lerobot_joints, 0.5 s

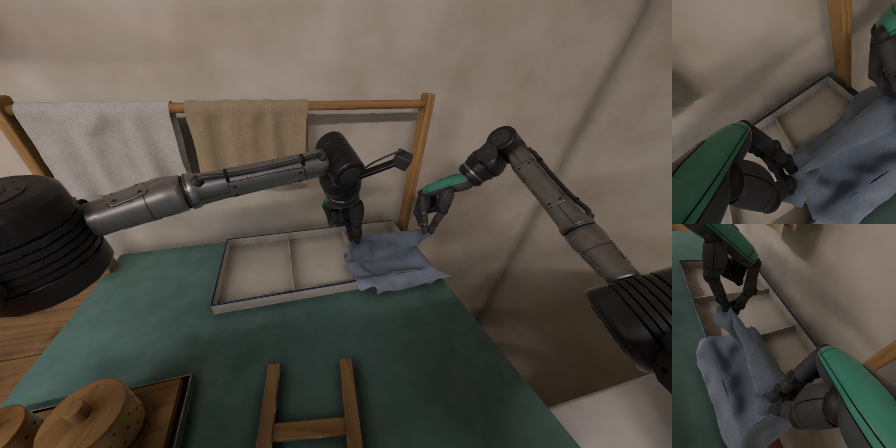R joints 74 38 -33 59 83 -96 -28, 593 -274 114, -29 15 -95, 68 73 -9, 0, tips 14 40 125, 24 49 125, 6 52 125, -10 43 56, -22 42 51. L joints 102 10 -89 78 69 -74 77, 569 -98 115, -12 -19 -97, -99 -3 13, 0, tips 16 -41 123, 24 -53 125, 6 -53 124, -10 -43 56, -22 -42 51. Torso joints 243. Base. Head -6 26. Camera 148 -9 425, 83 -9 -54, -10 -100 1
{"right_j1.pos": 73.6, "right_j2.pos": 37.6, "right_j3.pos": -33.3, "right_j4.pos": 59.2, "right_j5.pos": 83.1, "right_j6.pos": -96.3, "right_j7.pos": -27.7, "right_grip.pos": 0, "right_thumb_x.pos": 14.4, "right_thumb_y.pos": 40.5, "right_thumb_z.pos": 125.4, "right_index_x.pos": 24.4, "right_index_y.pos": 48.8, "right_index_z.pos": 125.3, "right_middle_x.pos": 6.1, "right_middle_y.pos": 51.7, "right_middle_z.pos": 125.5, "right_ring_x.pos": -9.9, "right_ring_y.pos": 43.0, "right_ring_z.pos": 55.9, "right_little_x.pos": -21.9, "right_little_y.pos": 41.8, "right_little_z.pos": 50.9, "left_j1.pos": 102.0, "left_j2.pos": 10.2, "left_j3.pos": -88.8, "left_j4.pos": 78.0, "left_j5.pos": 68.9, "left_j6.pos": -74.3, "left_j7.pos": 76.7, "left_grip.pos": 0, "left_thumb_x.pos": 15.9, "left_thumb_y.pos": -40.7, "left_thumb_z.pos": 123.2, "left_index_x.pos": 23.7, "left_index_y.pos": -52.9, "left_index_z.pos": 125.4, "left_middle_x.pos": 6.2, "left_middle_y.pos": -53.0, "left_middle_z.pos": 123.7, "left_ring_x.pos": -9.7, "left_ring_y.pos": -42.8, "left_ring_z.pos": 55.8, "left_little_x.pos": -22.0, "left_little_y.pos": -41.7, "left_little_z.pos": 51.2, "t1.pos": 242.9, "forward.pos": 0.0, "left.pos": 0.0, "turn_left.pos": 0.0, "pan.pos": -5.6, "tilt.pos": 25.8}

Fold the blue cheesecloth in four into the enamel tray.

{"right_j1.pos": 70.7, "right_j2.pos": 39.0, "right_j3.pos": -35.5, "right_j4.pos": 59.9, "right_j5.pos": 83.8, "right_j6.pos": -102.6, "right_j7.pos": -31.9, "right_grip.pos": 0, "right_thumb_x.pos": 16.3, "right_thumb_y.pos": 58.6, "right_thumb_z.pos": 118.6, "right_index_x.pos": 21.5, "right_index_y.pos": 42.2, "right_index_z.pos": 122.4, "right_middle_x.pos": 5.5, "right_middle_y.pos": 44.0, "right_middle_z.pos": 121.6, "right_ring_x.pos": -10.0, "right_ring_y.pos": 43.3, "right_ring_z.pos": 55.7, "right_little_x.pos": -21.4, "right_little_y.pos": 41.4, "right_little_z.pos": 51.3, "left_j1.pos": 97.8, "left_j2.pos": 8.9, "left_j3.pos": -88.0, "left_j4.pos": 78.4, "left_j5.pos": 73.2, "left_j6.pos": -76.6, "left_j7.pos": 78.0, "left_grip.pos": 0, "left_thumb_x.pos": 16.1, "left_thumb_y.pos": -51.5, "left_thumb_z.pos": 119.2, "left_index_x.pos": 21.8, "left_index_y.pos": -45.2, "left_index_z.pos": 122.4, "left_middle_x.pos": 5.9, "left_middle_y.pos": -49.4, "left_middle_z.pos": 121.7, "left_ring_x.pos": -9.8, "left_ring_y.pos": -43.0, "left_ring_z.pos": 55.5, "left_little_x.pos": -21.5, "left_little_y.pos": -41.6, "left_little_z.pos": 51.3, "t1.pos": 242.8, "forward.pos": 0.2, "left.pos": 0.0, "turn_left.pos": 0.0, "pan.pos": -5.6, "tilt.pos": 25.8}
